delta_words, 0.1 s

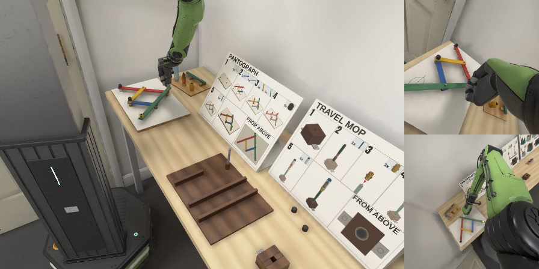R -154 617 1098, 0 100 0, -56 0 83, 6, tips 15 34 124, 23 54 125, 6 56 125, -10 43 56. Base. Camera 755, 0 64 77, 100 0 0

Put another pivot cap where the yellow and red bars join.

R left 1 away 1 tipaway 0 close 6t503517494i497488494m499492496r500500500 B500500560
